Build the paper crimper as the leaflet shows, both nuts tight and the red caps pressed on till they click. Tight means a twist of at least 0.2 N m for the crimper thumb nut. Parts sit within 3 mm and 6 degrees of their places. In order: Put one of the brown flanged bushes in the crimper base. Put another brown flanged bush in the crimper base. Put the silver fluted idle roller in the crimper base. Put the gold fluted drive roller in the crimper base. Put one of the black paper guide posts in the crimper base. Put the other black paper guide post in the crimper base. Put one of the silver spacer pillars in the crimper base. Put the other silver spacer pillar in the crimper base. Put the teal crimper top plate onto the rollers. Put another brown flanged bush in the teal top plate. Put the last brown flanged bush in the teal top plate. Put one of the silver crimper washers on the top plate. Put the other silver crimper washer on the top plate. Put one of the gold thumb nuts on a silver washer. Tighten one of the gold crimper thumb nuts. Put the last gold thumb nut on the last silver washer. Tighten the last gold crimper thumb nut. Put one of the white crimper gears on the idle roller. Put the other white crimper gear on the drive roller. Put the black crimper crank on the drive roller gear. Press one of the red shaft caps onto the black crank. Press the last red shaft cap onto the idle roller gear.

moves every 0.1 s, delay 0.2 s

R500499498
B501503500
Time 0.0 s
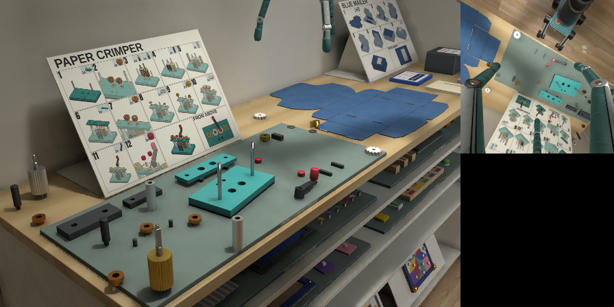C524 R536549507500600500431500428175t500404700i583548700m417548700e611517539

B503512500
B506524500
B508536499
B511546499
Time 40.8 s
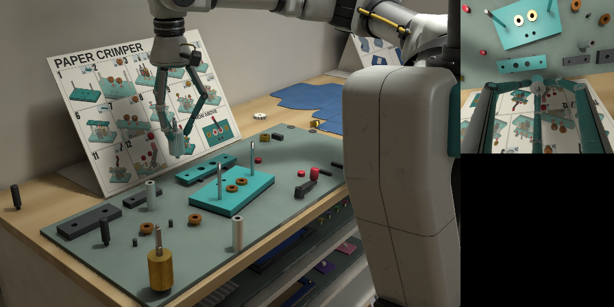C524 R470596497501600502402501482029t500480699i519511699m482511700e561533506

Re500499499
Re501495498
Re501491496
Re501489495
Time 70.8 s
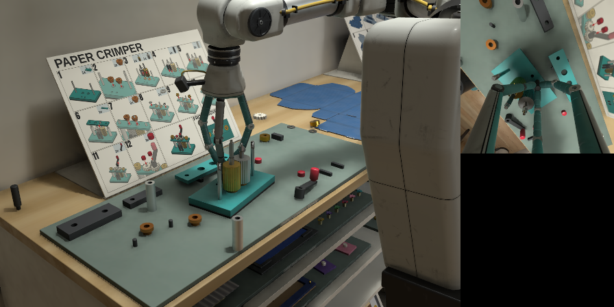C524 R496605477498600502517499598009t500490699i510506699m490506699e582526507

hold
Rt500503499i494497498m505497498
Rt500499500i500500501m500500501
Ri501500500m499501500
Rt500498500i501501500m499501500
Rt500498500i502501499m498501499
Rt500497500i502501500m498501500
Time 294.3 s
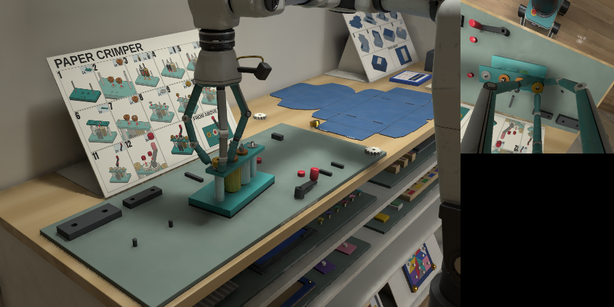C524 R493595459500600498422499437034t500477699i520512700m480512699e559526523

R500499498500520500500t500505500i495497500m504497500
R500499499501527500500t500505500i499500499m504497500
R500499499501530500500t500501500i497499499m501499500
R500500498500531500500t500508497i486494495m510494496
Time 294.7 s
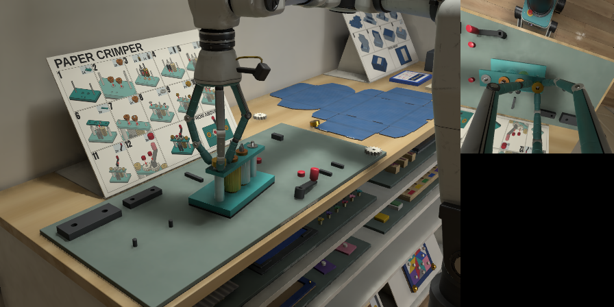C524 R493595459500600498414499449023t500483700i516508700m484509700e559526523

R500499497500532500500t500516493i474487490m519489491
R500499498500532500500t500519493i472487489m522487490
R500498498500532500500t500515495i478490492m518490493
R500498498500532500500i477491491m517489493
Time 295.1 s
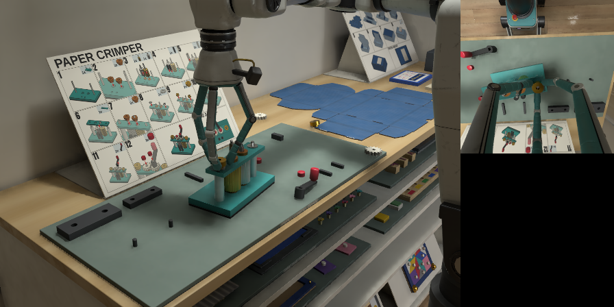C524 R493595459500600498402499482020t500484699i516507700m486508699e559526523

R500498498500532500500i477493491
R500498498500532500500m516487493
R499498498500532501500e502494501
R499498498500532501500i476494492
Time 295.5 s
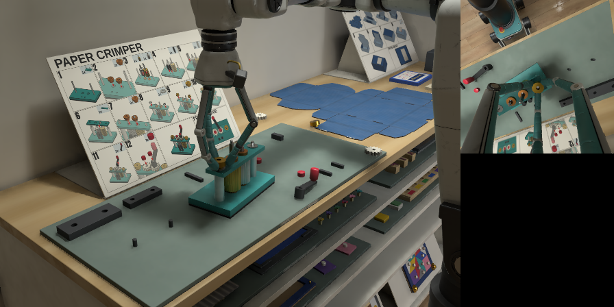C524 R494595459499600498402499518020t500484699i516506700m487509699e560525523

R499498498500532500500t500516494i474493490m519486491
R500499498500532500500t500519493i471492489m522484490
R500499498500530500500t500521492i468491487m525482488
R500498499501522500500
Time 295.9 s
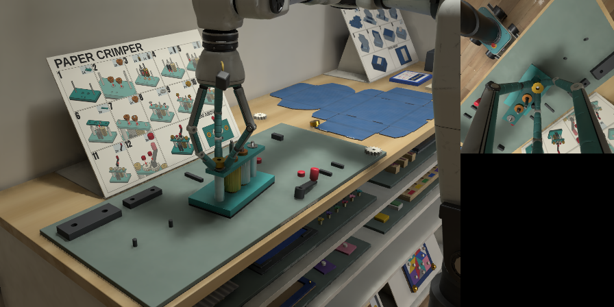C524 R494595458498600499415499552020t500484699i516506699m486509699e559524523

Rt500520493m524481488
Ri468492487m524480488
hold
R500499499500500500500i467494487m523479488
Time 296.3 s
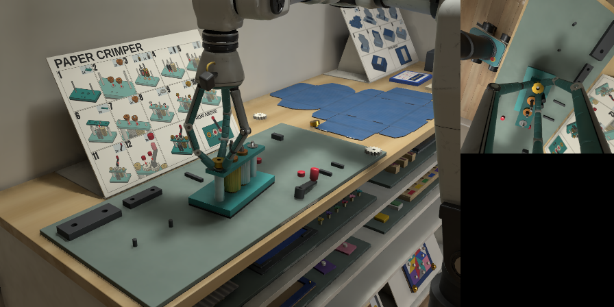C524 R494595458498600500429499570019t500485698i516505699m487510699e559523522

hold
hold
Ri466495487m523478487
hold
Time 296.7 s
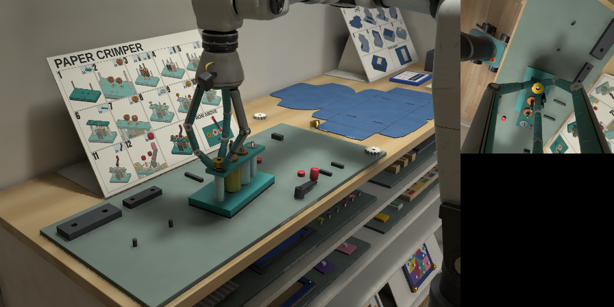C524 R494595458498600500429499570019t500485698i516505699m487510699e559523522

Rt500514495i474496491m518484491
R500499499500499500500t500505499i491498498m506494498
R500499499500497500500t500499500i501500500m500501500
R500499500500489500500t500499500i501500500m499501500
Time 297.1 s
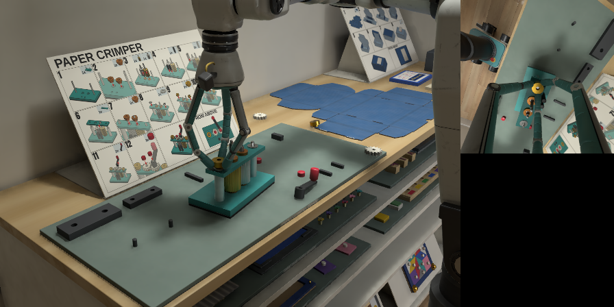C524 R494595458498600500429499570020t500485698i516506699m486510699e559523522

R500499500500478500500t500499500i501501500m499501500
R500499500500460500500t500498500i501501500m498501500
R499499500501444500500t500496500i504503500m496502500
R499499500501433500500t500495500i503504500m496501500
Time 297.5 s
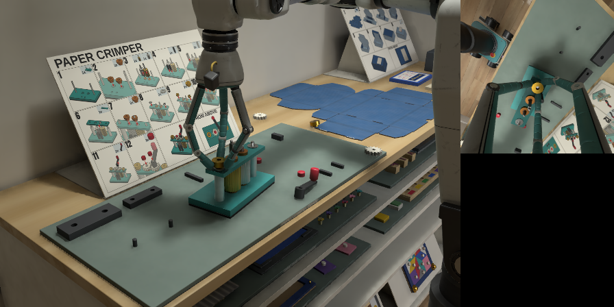C524 R494595458498600499415499553025t500482699i518507700m484511699e560524523

R499499499500428500500e501504501
R500500499500426500500i500503500
R500500500500429500500m499500500
R500500500500449500500
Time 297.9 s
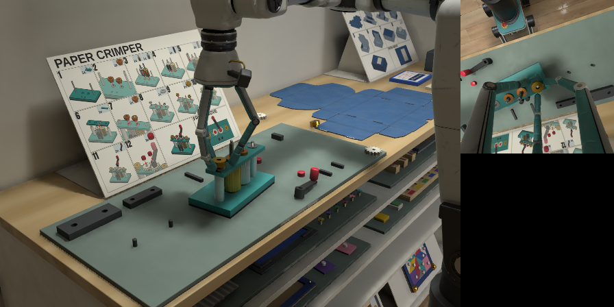C524 R493595459499600498403499478034t500477699i521511700m481512699e560526523

R500499499500472500500
hold
R500499498
hold
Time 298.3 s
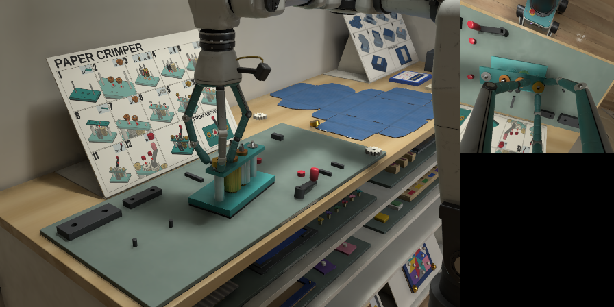C524 R493595459500600498422498438034t500477699i521512700m480512699e560527523

hold
R500499499t500504501i495497500m504497500
R500499499501502500500
R500499499501505500500t500504500i495497499m504497500
R500499499500508500500t500506500i499500499m504497500
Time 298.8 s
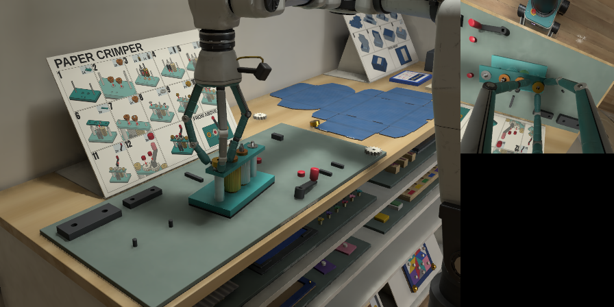C524 R493595459500600498422498438030t500479700i519510700m482511699e560527523

R501500499500512500500t500506500m504497500
R501500499500516500500t500505500m501500500
R501500498500518500500t500504498i492496498m506496498
R500499498500519500500t500512495i480489493m517490493
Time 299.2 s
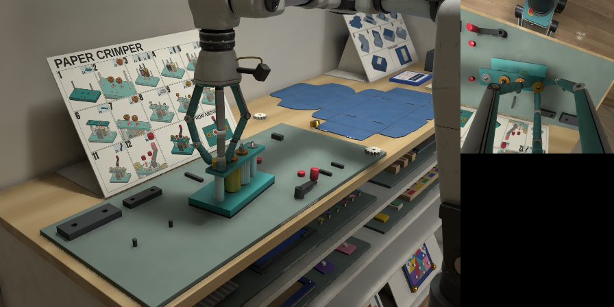C524 R493595459500600498416499446024t500484700i519510700m485509700e560527523

R500499498500520500500t500520491i470483487m527484487
R500499498500521500500t500522491i469484486m528484486
R500498497500521500500i468485486m527484487
R499498497500520500500t500520492i467486486m525483488e500496500
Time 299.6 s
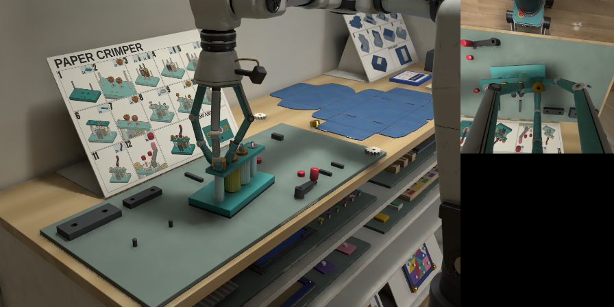C524 R493595460499600498406499465019t500486698i518508699m488508699e560527523

R499498497500520500500i467488487
R499498497500520500500i466490487m523481488
R499498496500521500500
R499498496500520500500i465492486m521481488
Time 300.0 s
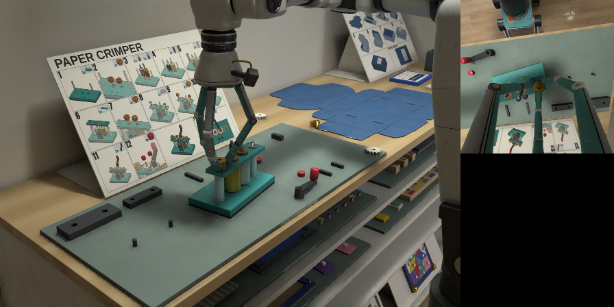C524 R493596460499600498401499487019t500486698i520505699m490509698e560526523

R499498496500517501500
R499498496500512501500i464493486m521480488
R499498496500509501500
R498498496500508500500
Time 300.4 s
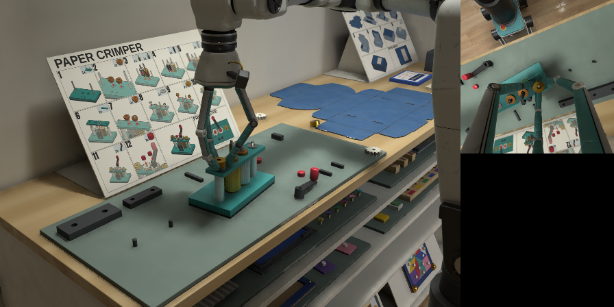C524 R494596460499600499400499508019t500486698i519506699m490509698e560525523

R498498496500507500500t501521492i463494486m521479488
R498498496500507500500
R498498496500507500500
R498498496500508500500t501521492i463495486m521479488
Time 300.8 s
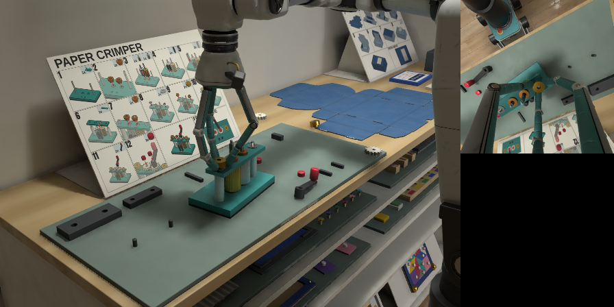C524 R494596460499600499401499517019t500486698i519506699m490509698e560525523

R498498497500508500500
R498498497500508501500
R498498497500507501500t501520492i462496486m520478488
R500499498500499500500
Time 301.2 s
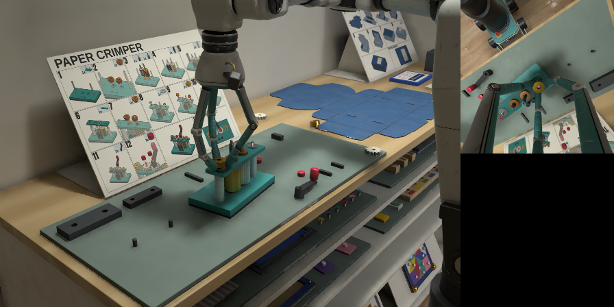C524 R494596459499600499403499524019t500486698i519507699m490509698e559525523

hold
Rt501520493m520477488
Rt501520493m521477488
Rt501519493
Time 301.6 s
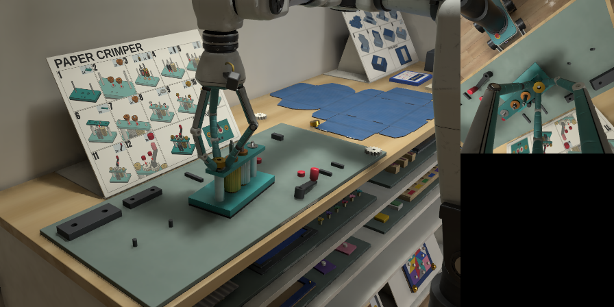C524 R494596459499600499403499524019t500487698i518508699m489508698e560525523

Rt501516494i471492489m518484491
Rt500506498i488499497m507493497
Rt500499500i500501500m500501500
Rt500499500i501501500m499500500
Rt500498500i501502500m498500500
Rt500498500i501502500m498500500
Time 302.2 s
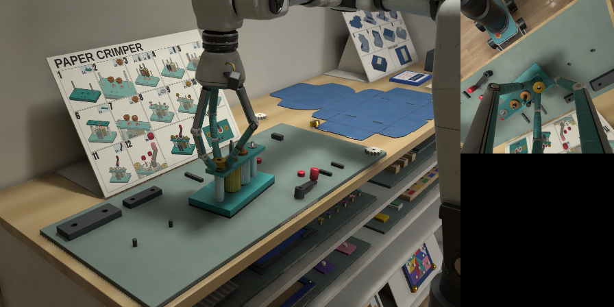C524 R494595459499600499403499524022t500485698i520508699m487509699e560525523

Rt500495500i503503500m494503500
Rt500490501i505504500m491505500
Rt500491501i503503500
Ri501502500
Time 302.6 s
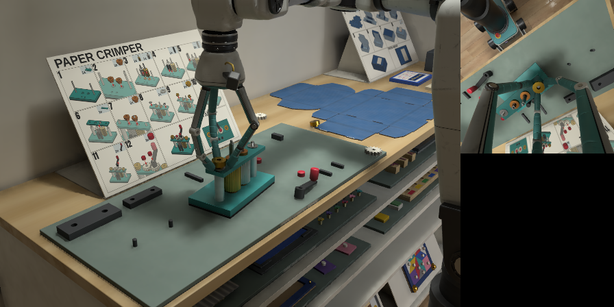C524 R494595459499600499403499524033t500479699i523511700m481511699e560525523

hold
Rm499500501
R501498499
R501490499
R502478499
R504462505
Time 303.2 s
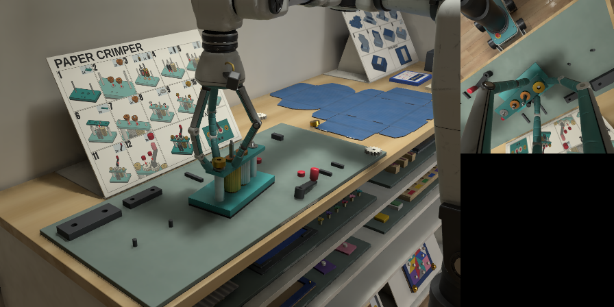C524 R494595459499600499403499524042t500473699i524513700m476514700e560525523

R508451513
R517457531499494499500
R526472548497488498500
R532492560496483497500
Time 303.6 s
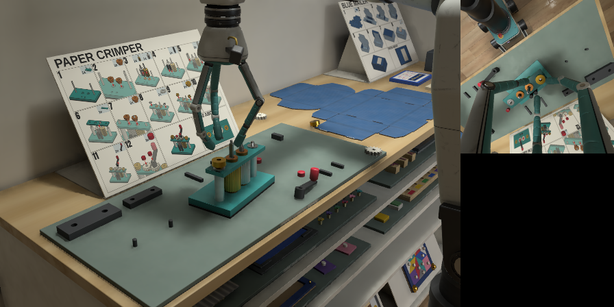C524 R497582463499600499403499523042t500473699i524513700m476514700e564518525

R534505565495482497500
R534513566495482497500e559517527
R534515566496483497500
R535516566496483497500
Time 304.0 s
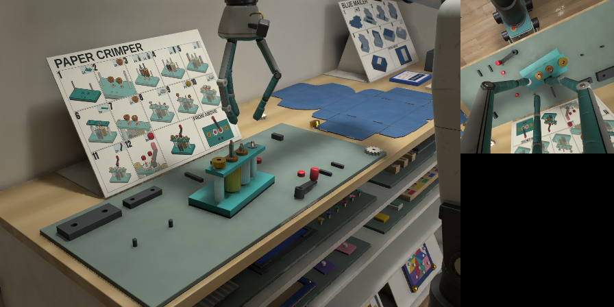C524 R507581484502600493400502504042t500473699i524513700m476514700e582523536

R536517566496483498500
R536518565496483498500
R535519564497483498500
R534519564497483497500
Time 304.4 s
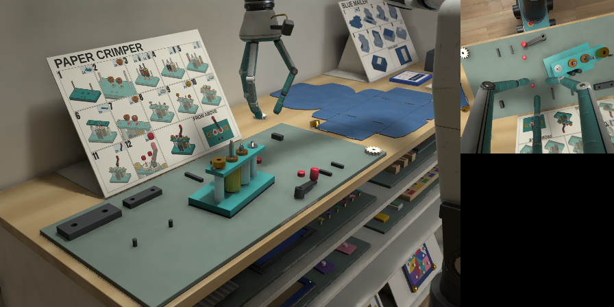C524 R519587506506599489401504484042t500473699i524513700m476514700e601528541

R534518563497483497500e536510503
R534517564496483497500e533508502
R534516565496483498500e528506501
R534517566496483498500
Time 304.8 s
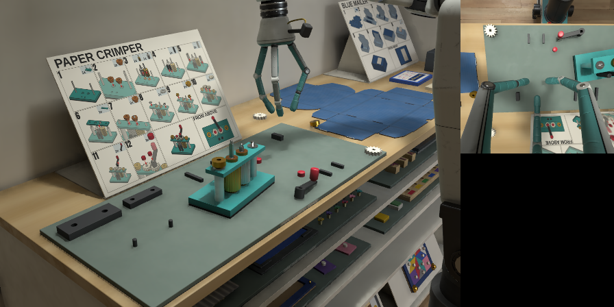C524 R530594528511598486406506465042t500473699i524513700m476514700e613532543

R534517567497483498500
R534517567497483498500
R534515567497483498500
R532515562497483498500
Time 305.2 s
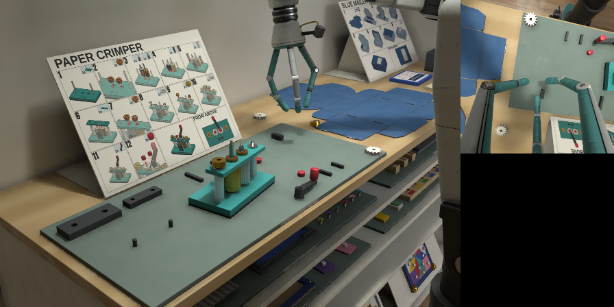C524 R541599550516597483415505448042t500473699i524513700m476514700e620535543

R529515556497484498500e497504500
R522518540498488498500e496504500
R515521525
R508517512
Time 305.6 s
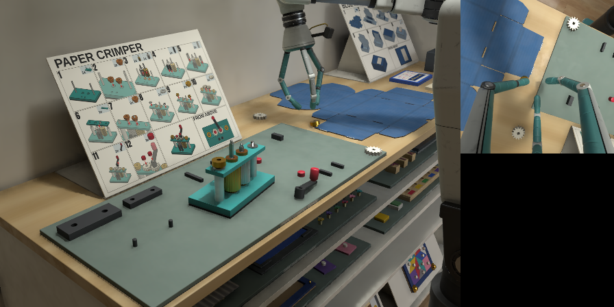C524 R551605569521596482425504433042t500473699i524513700m476514700e620536543

hold
hold
hold
R500499498
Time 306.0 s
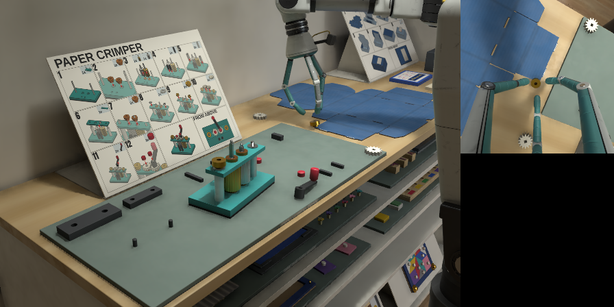C524 R553610573522596483427505432042t500473699i524513700m476514700e620538543

hold
R500502498500499500500
R501507499
R502512500500499501500
R503515500
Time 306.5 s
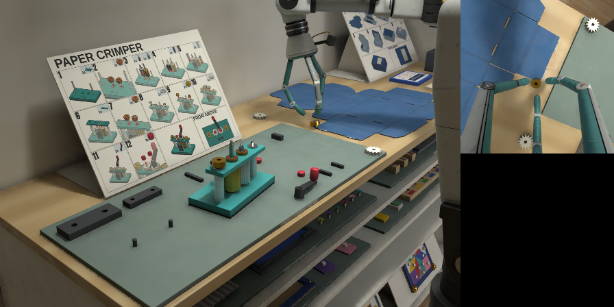C524 R553611573523596483428505431042t500473699i524513700m476514700e620538542

R503515500
R504514498
R503512497
hold
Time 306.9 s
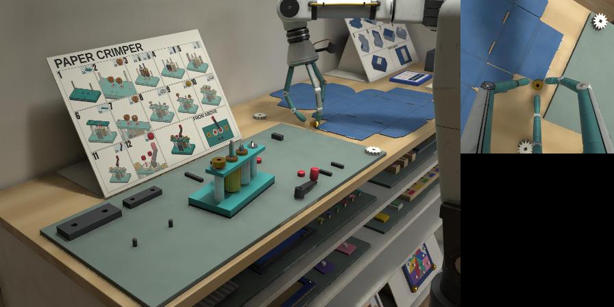C524 R554616573522596483428504431042t500473699i524513700m476514700e621540542

hold
hold
R501501497t500504500i495498500m505498500
R501501496
Rt500504500i495498500m504498500
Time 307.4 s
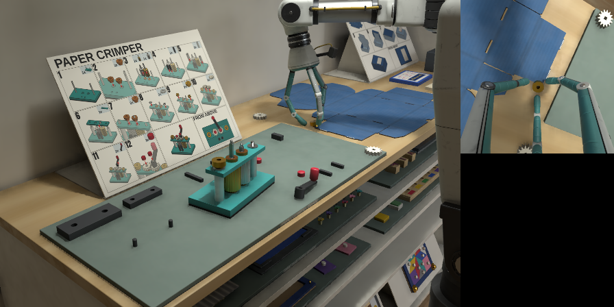C524 R554618573521596483428504431041t500473699i524513700m477513699e622541542

R500500497t500504500i496497500m504498500
Rt500504500i496497500m504498500
Rt500504500i496497500
Rt500504500i495498500m503498500
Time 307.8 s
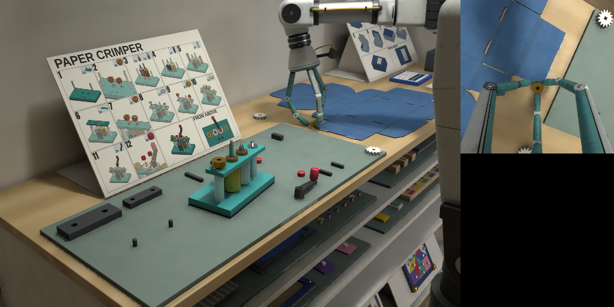C524 R555618572522596483428504431028t500479699i518510700m483510699e622541542

Rt500504500i499500500m499500500
Rt500501500i497499499m501499500
Rt500505498i492495497m507496498
Rt500508497i487492495m513492496
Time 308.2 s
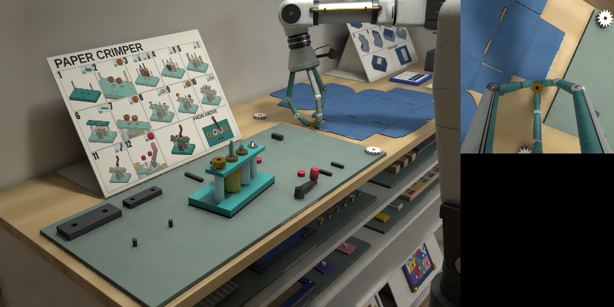C524 R555618572522596483428504431024t500482700i516509700m484510699e622541542

Rt500510496i486491494m514492495
hold
Ri487492495
hold
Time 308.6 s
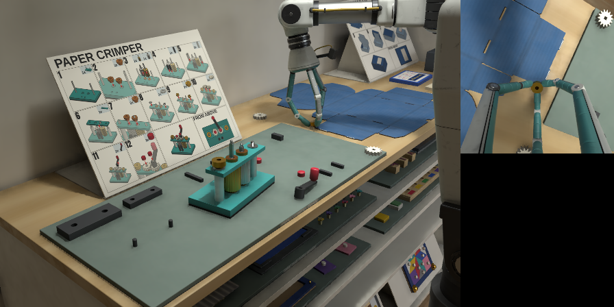C524 R555619572522596483428504431021t500483698i514508699m486509699e622541542

R500494497
R499485495
R495475487501496501500
R486470473501488503500
R477470457500481504500e498489501
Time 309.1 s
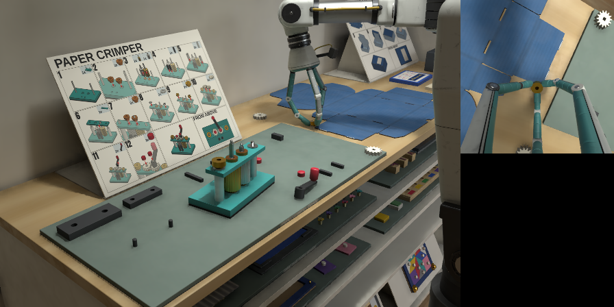C524 R554616572522596483428504431021t500483698i514508699m486509699e623540542

R472473444499475505500
R471477437499473506500
R470478435499471507500
R470479435499471507500
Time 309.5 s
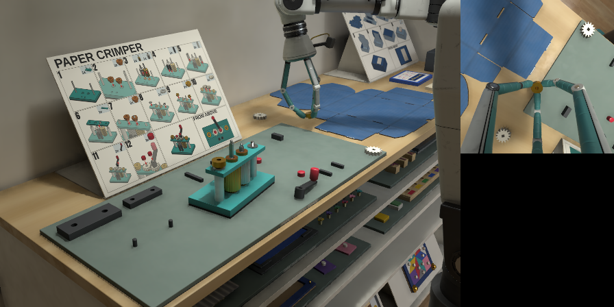C524 R547607558520597488444501417021t500483698i514508699m486509699e622537543

R470480434499471506500
R470480432499472506500i488491496e479495500
R470480431499471506500e476493500
R469479431499471507500
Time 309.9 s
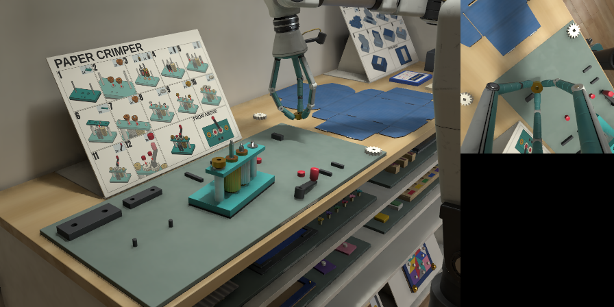C524 R536601537516599494475498403021t500483698i514508699m486509699e616536543

R468481431499471507500
R468481432499472507500
R470482434499472507500
R471482435499472507500
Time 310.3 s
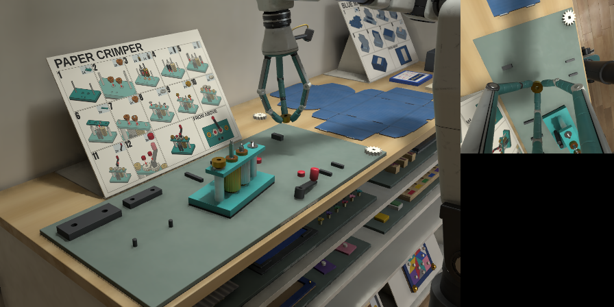C524 R526595515510599498508497400021t500483698i514508699m486509699e605534542

R472483435499472506500e459494491
R473486441499474506500e460494489
R478493451499478505500
R484501466499484504500t500509498m512491495
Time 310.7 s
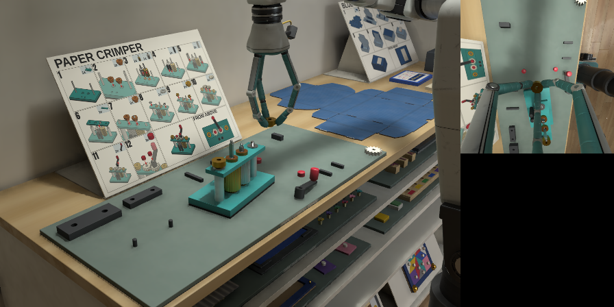C524 R515589493503600499539498408021t500483698i514508699m486509699e590532539

R492510480
R496512490
R499509495
hold
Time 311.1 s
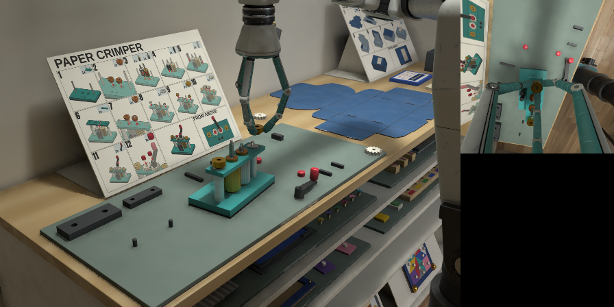C524 R510590482499600499555499416021t500482699i514507699m486508699e584534537

hold
hold
R497499500
R494498501
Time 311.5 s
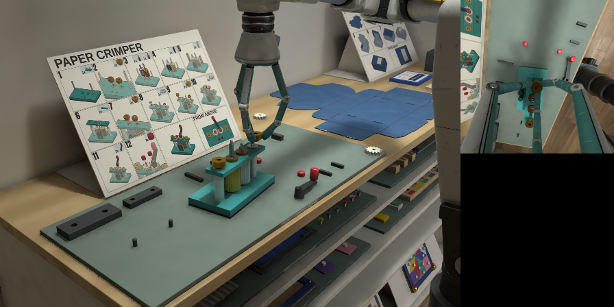C524 R510592482499600498555499416021t500482699i514507699m486508699e584534537

R494498501
hold
hold
hold
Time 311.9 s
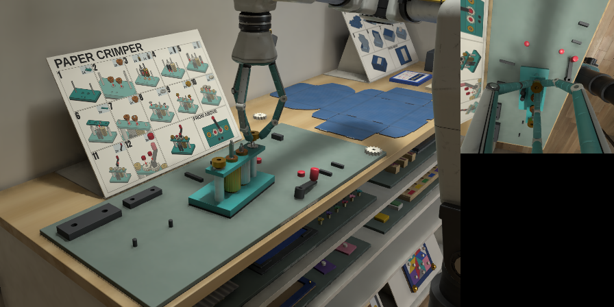C524 R508592482499600498555499416021t500482699i514507699m486508699e583534536

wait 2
R500500498
R500501498
R501501498
R501501498
R501501498
